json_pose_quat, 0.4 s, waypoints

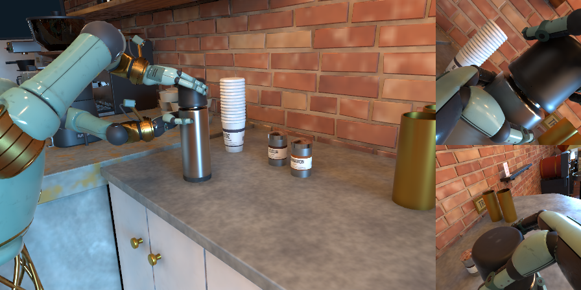R 509 -6 1230, 86 7 -50, 9 -100 0, 81, tips 12 -8 104, 17 87 105, 3 88 105. L 515 -12 1152, 50 -86 9, -87 -50 0, 64, tips 13 -3 104, 18 -81 105, 3 -79 105. Camera 24 -713 1333, 60 75 -29, 77 -63 -4
{"right": {"position": [0.509, -0.006, 1.230], "rotation": [0.020, -0.865, -0.038, -0.500], "gripper": 0.081, "thumb": [0.012, -0.008, 0.104], "index": [0.017, 0.087, 0.105], "middle": [0.003, 0.088, 0.105]}, "left": {"position": [0.515, -0.012, 1.152], "rotation": [0.368, 0.585, -0.338, 0.639], "gripper": 0.064, "thumb": [0.013, -0.003, 0.104], "index": [0.018, -0.081, 0.105], "middle": [0.003, -0.079, 0.105]}}

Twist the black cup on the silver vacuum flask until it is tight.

{"right": {"position": [0.511, -0.006, 1.230], "rotation": [0.106, -0.845, -0.190, -0.488], "thumb": [0.012, -0.009, 0.104], "index": [0.018, 0.088, 0.105]}, "left": {"rotation": [0.367, 0.586, -0.338, 0.638], "gripper": 0.050, "thumb": [0.013, -0.037, 0.099], "index": [0.017, -0.062, 0.107], "middle": [0.004, -0.066, 0.104]}}
